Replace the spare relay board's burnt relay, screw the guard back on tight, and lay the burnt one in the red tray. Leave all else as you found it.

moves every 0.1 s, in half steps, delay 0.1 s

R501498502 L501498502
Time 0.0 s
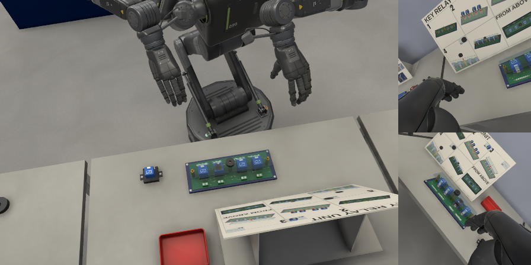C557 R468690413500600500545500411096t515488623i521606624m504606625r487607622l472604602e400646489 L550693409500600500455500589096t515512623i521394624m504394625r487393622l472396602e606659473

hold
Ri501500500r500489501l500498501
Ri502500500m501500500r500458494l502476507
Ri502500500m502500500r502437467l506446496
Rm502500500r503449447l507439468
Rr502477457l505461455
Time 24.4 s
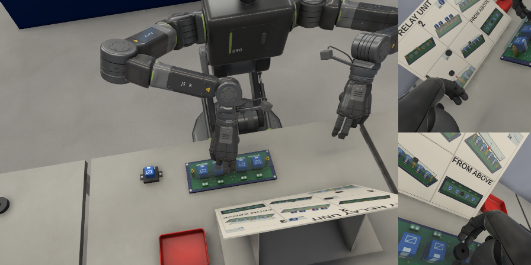C557 R508717362501600500475500403031t515524625i524570626m507570626r490540566l478539559e436653406 L588705384500600500528500596067t515494624i524412625m506412625r490460566l479461560e656678453

R499498503501624502500e610488468
R499500503501620502500e606486480
R499498503501622502500e606478492
R499498506503622501500e596482498
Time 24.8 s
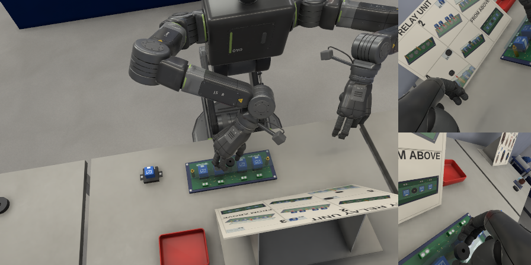C557 R508717361500600499410500456031t515524625i524570626m507570626r490540566l478539559e458649400 L588705384500600500528500596067t515494624i524412625m506412625r490460566l479461560e656678453

R500496504502620499500
R499498503500602500500e549522488
R497500502501556502500
R497498502500520500500
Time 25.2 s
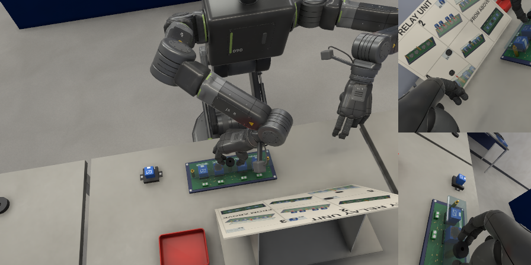C557 R509717362500600500405500531031t515524625i524570626m507570626r490540566l478539559e473649399 L588705384499600500528500596067t515494624i524412625m506412625r490460566l479461560e656678453

hold
hold
Rt500502500i500498500m500497500
Rt500506500i500494500m500494500
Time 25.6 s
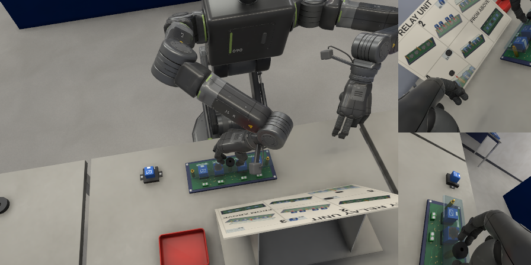C557 R509717362500600500406500535031t515524625i524570626m507570626r490540566l478539559e473650399 L588705384499600500528500596067t515494624i524412625m506412625r490460566l479461560e656678453

Rm500494500
Rt500505500i500494500m500494500
Rt500502499i499498499m500498499
Rt501508498i499495499m499495498r500500499l501500499
Rt501515495i498493497m499493496r500500497l501500497
Rt501518494i499491497m499491496
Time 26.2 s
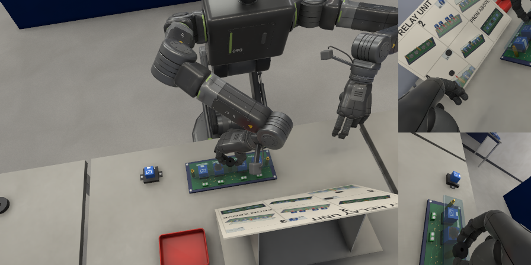C557 R508717362500600500406500535022t515528624i524565626m506565626r490540566l479539559e473650399 L588705384499600500528500596067t515494624i524412625m506412625r490460566l479461560e656678453

R499498503500498500500t501517495r500500497
R498498501500476500500i499491498r500500497l501501497
R498496501500448500500m500491497
R498496501500418500500r500500497
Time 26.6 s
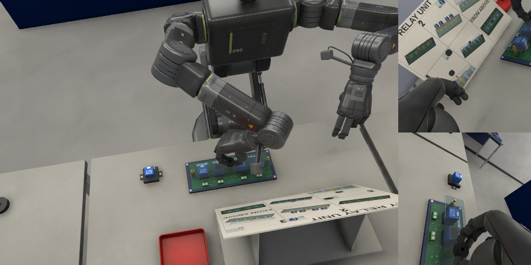C557 R509717362500600500404500529019t515530624i524565625m506564625r490540562l479539556e473649399 L588705384499600500528500596067t515494624i524412625m506412625r490460566l479461560e656678453

R497498499500394500500r500501497l500500498e455468519
R497498499500384500500
R498496501500380500500
R500498500500380500500r500501498l500501499e409490525
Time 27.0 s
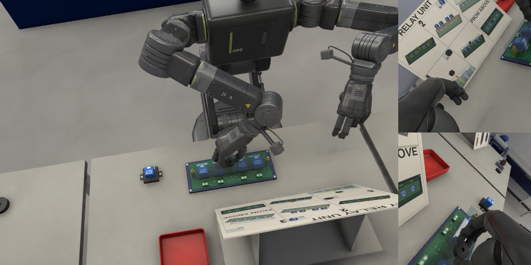C557 R508717362500600500413500451019t515530624i524564625m506564626r490541558l479540553e459643403 L588704385499600500528500596067t515494624i524412625m506412625r490460566l479461560e656678453

R499498498500380500500
R500496500500382500500e391516530
R500498500502382499500r499501499l500501499
R500498500501386497500e396540533
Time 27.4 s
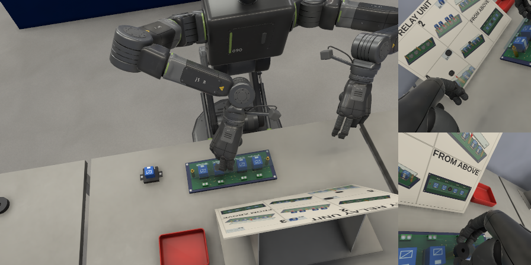C557 R508717362499600500480500402019t514529624i524563625m506564626r490542557l479541552e438646409 L588704384499600500528500596067t515494624i524412625m506412625r490460566l479461560e656678453

R500498500499396498500
R500498500499406498500
R500498500500412500500
R500498500502418499500
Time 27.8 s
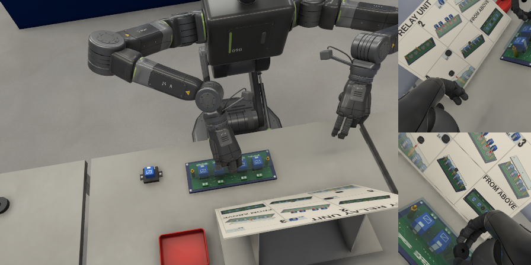C557 R508717362499600500544500410019t514528624i524563625m506563625r490542556l478542551e426653413 L588705384500600500528500596067t515494624i524412625m506412625r490460566l479461560e656678453

R503498501502420499500e477558493
R501498502502418499500
R501498502502414499500
R501498502502410499500
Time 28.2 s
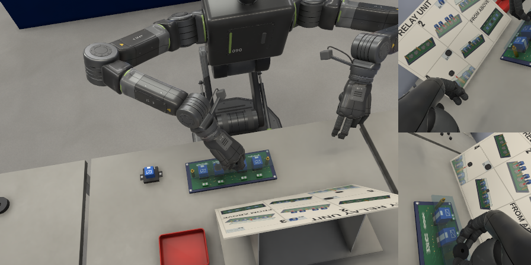C557 R508717362499600500587501450019t515528624i524563625m506563625r490542556l478542551e420664413 L588705384500600500528500596067t515494624i524412625m506412625r490460566l479461560e656679453

R502498503502402499500
R502498503502394499500
R502498503504386500500e582528443
R502498503503380501500
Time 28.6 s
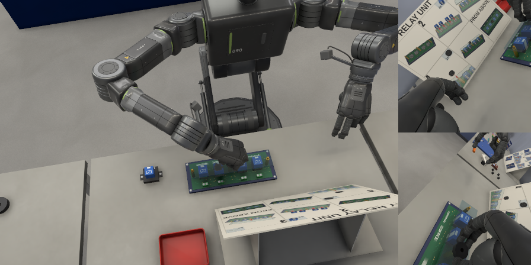C557 R508717361500600498599501516019t516529624i524564625m506563625r490542556l478542551e427673405 L588705384500600500528500596067t515494624i524412625m506412625r490460566l479461560e656679453

R502498503503378501500e611506448
R502498503503392501500
R500498504504436502500
R500498504504476502500t499517494i498491497m500494497
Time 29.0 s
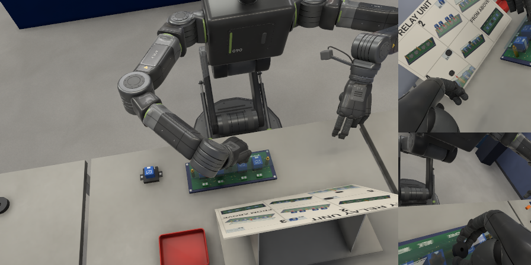C557 R508717361501600499556501583019t516529624i524564626m506563625r490542556l478542551e446675395 L588705384500600500528500596067t515494624i524412625m506412625r490460566l479461560e656678453

Rt498516495r500501499
Rt498512497i499493498m500497499
R500498504500500500500
hold
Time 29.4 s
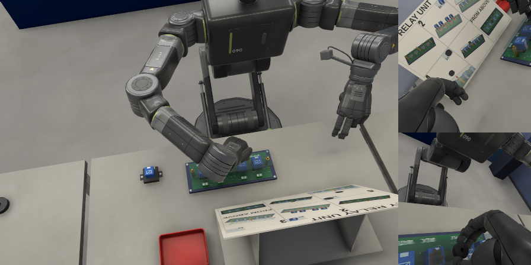C557 R508717361500600500547500588020t515529624i524564625m506563625r490543556l478542551e450675394 L588705384500600500528500596067t515494624i524412625m506412625r490460566l479461560e656678453

Rt499509498i499496499m500497499
Rt500502500i500499500m500499500
R499498503500502500500t500499500i500501500m500501500
R499498503500508500500i500502500m500502500
R499498503500518500500t500499500i500503500m500503500
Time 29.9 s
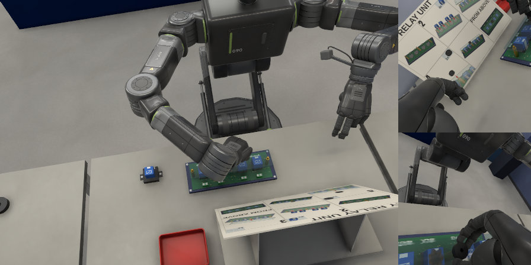C557 R508717361500600500548500588022t515527625i524565626m506564625r490543556l478542551e450675394 L588705384500600500528500596067t515494624i524412625m506412625r490460566l479461560e656678453

R498498504500536500500t500498500i500503500m500503500
R498498504500558500500t500497500i500504500m500504500e448494519
R497498502500586500500t501497499
R498498501498608501500r500500501e407488548
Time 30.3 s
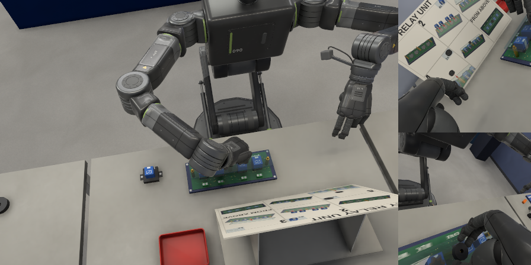C557 R509717362500600500573500568029t515524625i524569625m506568625r490543556l478542551e443675397 L588705384499600500528500596067t515494624i524412625m506412625r490460566l479461560e656678454

R497498502497618499500t500500499m500502500r500499502l500499501
R498496501499616498500t500501500r500498506l501498505e421474555
R500496500498604497500r500499504l500499504
R501496502499592498500r500498506l500499503e465452539 Le498500497
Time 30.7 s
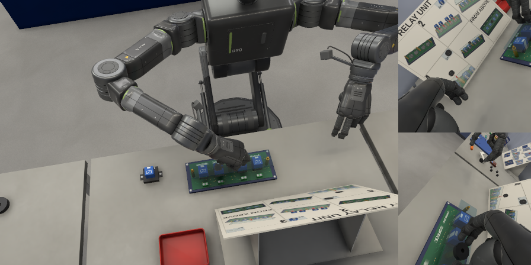C557 R508717362499600500600501493032t515523624i524570626m506570625r490541560l479540554e425671407 L588705384500600500528500596067t515494624i524412625m506412625r490460566l479461560e656678454

R501496502499586498500r500499505l501498503
R499496503499582498500l501499503
R499498503499580498500e509450513
R501498502498582501500r500500501l500500501e519462500
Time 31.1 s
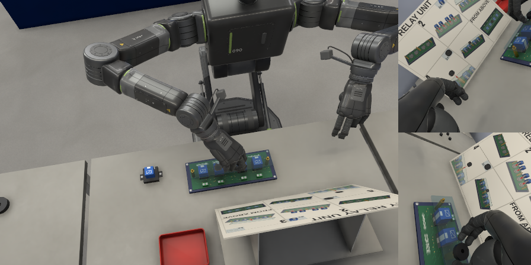C557 R508717362500600500578500438031t515524624i524570626m506570625r490540565l479539558e420662413 L588705384500600500528500596067t515494624i524412625m506412625r490460566l479461560e656678453

R501496502498586501500l500500501
R501498502500590500500l500500501
R500496500500598500500
R500496500500610500500
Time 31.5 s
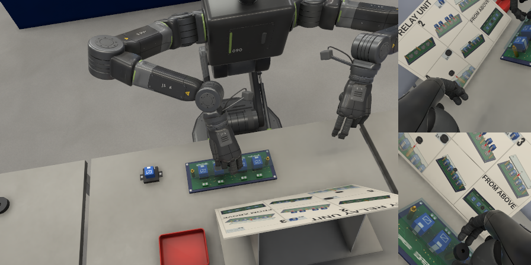C557 R508717362500600501528501404031t515524624i524570626m506570625r490540566l478539559e426655412 L588705384500600500528500596067t515494624i524412625m506412625r490460566l479461560e656678453

R500496500498620501500e607462460
R501498502499622503500
R501498502501622502500e615484464
R499500503501622502500
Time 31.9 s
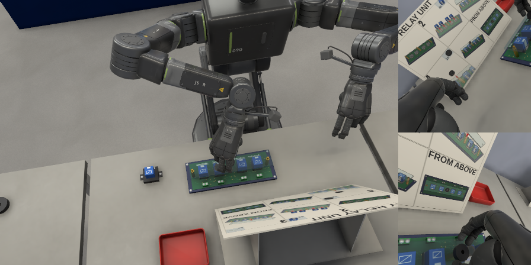C557 R508717361500600500448500415031t515524624i524570626m506570625r490540566l478539559e445648405 L588705384500600500528500596067t515494624i524412625m506412625r490460566l479461560e656678453

R498500504501622502500e598506475
R499500506503622501500e597496488
R499498506502622499500e586498493
R500496504500620500500
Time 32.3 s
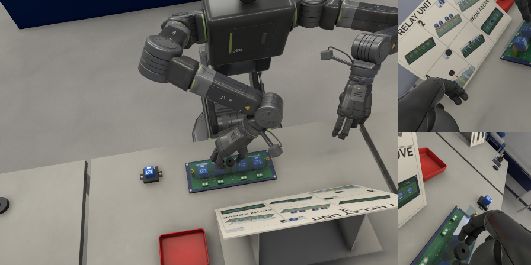C557 R508717361500600500401500486031t515524624i524570626m506570625r490540566l478539559e465647400 L588705384500600500528500596067t515494624i524412625m506412625r490460566l479461560e656678453

R499498503501584502500
R497500502501540502500
R497498502
hold
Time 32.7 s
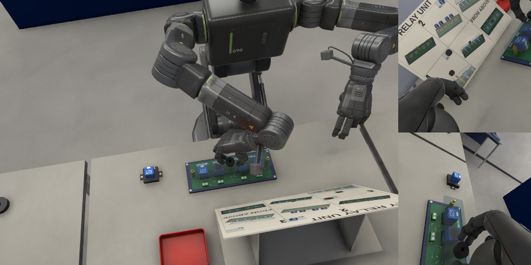C557 R509717362499600500406499535031t515524624i524570626m506570625r490540566l478539559e473650398 L588705384500600500528500596067t515494624i524412625m506412625r490460566l479461560e656678453

hold
Rt500503500i500496500m500496500
Rt500504500i500494500m500495500
Rt500504500m500495500
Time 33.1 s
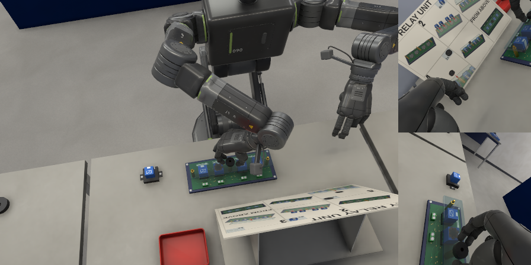C557 R509717362499600500406499534028t515525624i524568626m506568626r490540566l478539559e473650398 L588705384499600500528500596067t515494624i524412625m506412625r490460566l479461560e656678453

Rt500504500m500495500
Ri499500500m500494500
Rt500499500i499498499m500499499
Rt500506499i499494499m500497498r500500499
Rt501512497i499491498m500494497r500500497l501501498
R499498503499492498500i499492498
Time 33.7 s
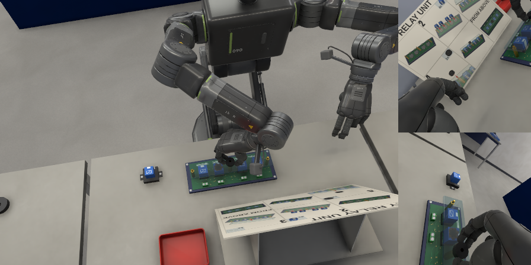C557 R508717362499600500406499534022t515528624i524565626m506565626r490540566l478539559e473650398 L588705384499600500528500596067t515494624i524412625m506412625r490460566l479461560e656678453

R500498500501466497500t501512496i499492497m500493497r500500497l501501497e493486507
R500498500501434497500t501513496i499490497m500492497r500500497
R500498500499406498500t501514496l500500498
R500498500499388498500r500500497l500500498e448470519
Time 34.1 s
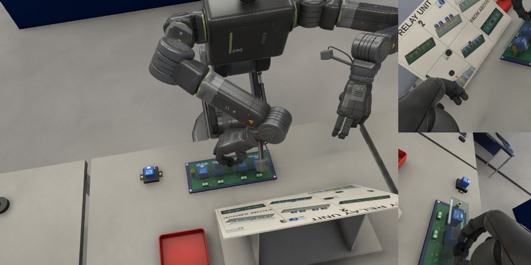C557 R508717362500600501401500512019t515530624i524565625m506564625r490540562l479540556e471648400 L588705384499600500528500596067t515494624i524412625m506412625r490460566l479461560e656678453

R500498500500380500500l500500498
R500498500500378500500r500501497l500501498
R502498499500376500500e403494526
R502498499499378498500t503515496r500501498l500501498
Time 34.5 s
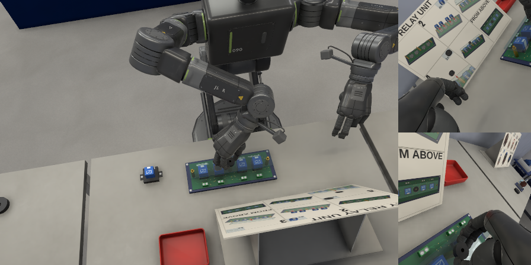C557 R508717362500600501424501436019t514529624i524564625m506563625r490540559l479540553e457643404 L588705384499600500528500596067t515494624i524412625m506412625r490460566l479461560e656678453

R501498502499380498500
R501498502499382498500e390538532
R501498502500390500500t504516495r500501499l500501499
R501498502500398500500e427538527
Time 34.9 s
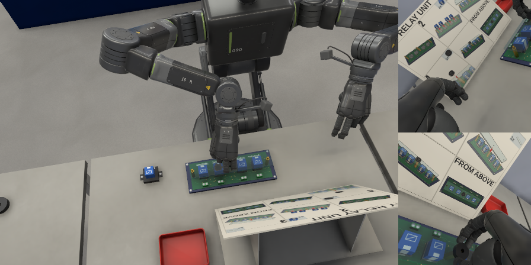C557 R508717362500600501499501400019t514529624i524563625m506563625r490541557l478541552e435647410 L588705384500600500528500596067t515494624i524412625m506412625r490460566l479461560e656678453

R503498501501408497500
R501498502501414497500m500495498r499501499
R502498503499418498500
R504498502500418500500e481568486
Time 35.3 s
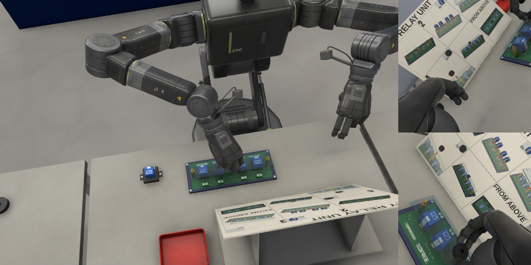C557 R508717361499600501568501426019t516528624i524563625m506562625r490542556l478542551e422658414 L588705384500600500528500596067t515494624i524412625m506412625r490460566l479461560e656678453

R502498503500416500500
R501500502500412500500
R502500503500406500500
R502498503500398500500
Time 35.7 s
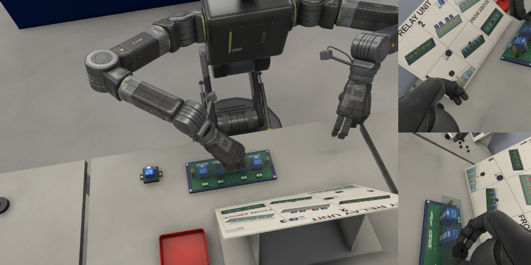C557 R508716361499600500595501470019t516528624i524563625m506562625r490543556l478542551e421668411 L588705384500600500528500596067t515494624i524412625m506412625r490460566l479461560e656678454

R502498503500392500500e564526452
R500500504500384500500
R499498503501380502500
R499498503501380502500e614504448
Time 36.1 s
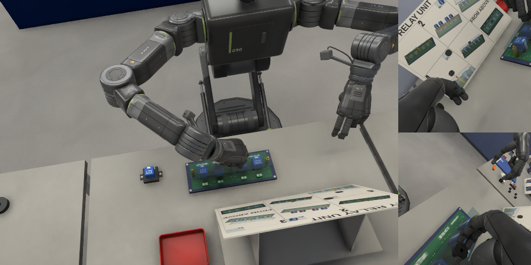C557 R508716361500600499590501544019t517528624i524563625m506562625r490543556l478542551e433674401 L588705384500600500528500596067t515494624i524412625m506412625r490460566l479461560e656678454

R499498503501408502500
R499498503501454502500
Rt499516495
R498498504499498503500
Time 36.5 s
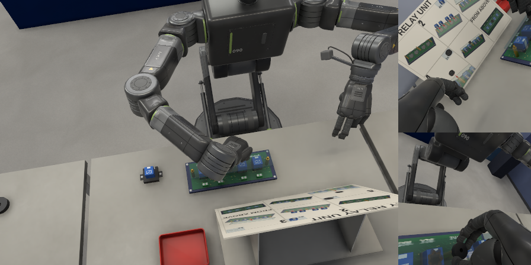C557 R509716361501600500547500588019t518528624i524564625m506561625r490543556l478542551e450675394 L588705384500600500528500596067t515494624i524412625m506412625r490460566l479461560e656678453

hold
R499498503t499512497i499494498m500497499
Rt500503500i500498500m500499500
R499498503500502500500t501499500i500501500m500501500
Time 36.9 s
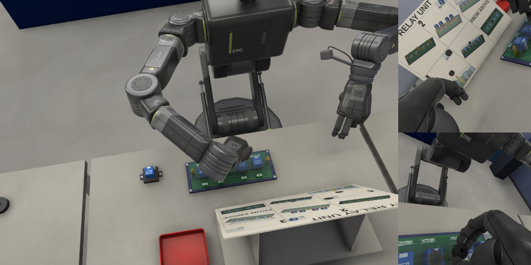C557 R509716361500600500547500588019t517528624i524564625m506562625r490543556l478542551e450675394 L588705384500600500528500596067t515494624i524412625m506412625r490460566l479461560e656678453

R499498503500508500500t501499500i500502500m500501500
R498500501500516500500t500499500i500502500m500502500
R498498501500534500500t500499500i500503500m500503500
R498498501498554501500t500497500i500503500m500504500e449496521
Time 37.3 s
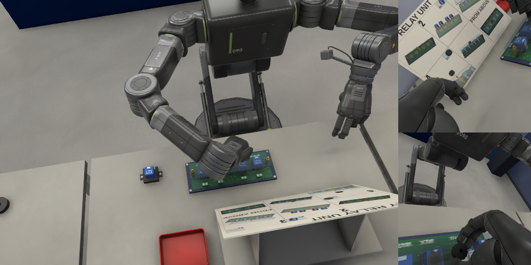C557 R509716361500600500554500584024t517526624i524566625m506563625r490543556l478542551e447675395 L588705384499600500528500596067t515494624i524412625m506412625r490460566l479461560e656678453

R497498502498584501500t500497499i500503500
R497498502498608501500e406488546
R497498502499620498500t499500500i500502500m500503500r500498503l500500502
R498498501499618498500r500498506l501498505e420472556
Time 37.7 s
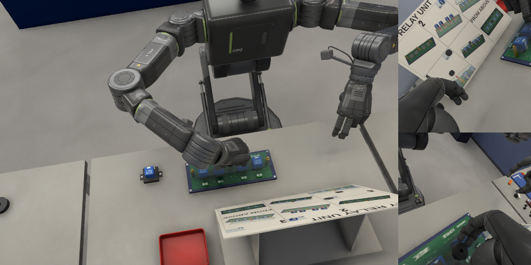C557 R509717361498600500589502546030t517523624i524569626m506567625r490543556l478542551e435674401 L588705384499600500528500596067t515494624i524412625m506412625r490460566l479461560e656678454

R499496503499608498500t498501501r500498506l501497505
R501496502498596497500i499500500r500500503l501498505e462452541 Le499498498
R501500502499590498500r500500502l500500503
R500496500497586499500r500500502l500500502
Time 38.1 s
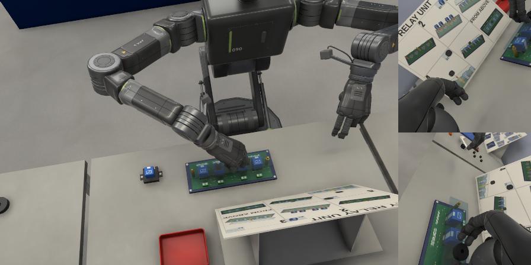C557 R508717362499600501593501463031t515523625i524570625m506569625r490540562l479539557e421664412 L588705384500600500528500596067t515494624i524412625m506412625r490460566l479461560e656678454

R501494502497584499500r500499503l500500502
R500496504500584500500r500500502
R499498503500586500500r500500502e532474487
R500498500500590500500
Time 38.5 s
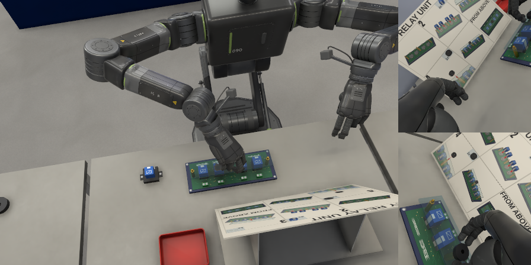C557 R508717362499600501562501422031t515524625i523570625m506569625r490540565l478539559e422657414 L588704384500600500528500596067t515494624i524412625m506412625r490460566l479461560e656678454

R500498500500600500500
R500496500498612501500e589458465
R501496502498618501500
R501496502498622501500e612470464
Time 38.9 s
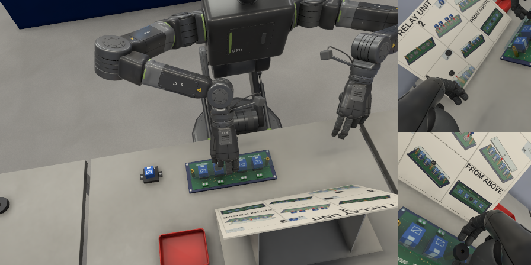C557 R508717361500600501496501400031t515524625i523570625m506569625r490540566l478539559e434651408 L588705384500600500528500596067t515494624i524412625m506412625r490460566l479461560e656678454

R499498503501622502500
R499498503501620502500e605496471
R500500504501620502500e596500479
R499500506503622501500e598496487
